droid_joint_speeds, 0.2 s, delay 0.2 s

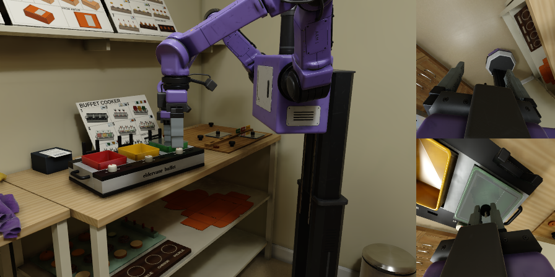R joints 140 -10 -10 111 37 -38 -5, 470 -272 123, 1 0 -100, -17 -99 0, 23. L joints 168 35 2 114 -21 -71 37, 441 340 270, 0 0 -100, 0 -100 0, 94. Torso joints 843. Base. Camera 453 1180 472, -10 -97 -24, -99 11 1

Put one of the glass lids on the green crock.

[0.00, 0.00, 0.00, 0.00, 0.00, 0.00, 0.00, 0.57, 0.00, 0.00, 0.00, 0.00, 0.00, 0.00, 0.00, 0.00, 0.000, 0.000, 0.000, 0.00]
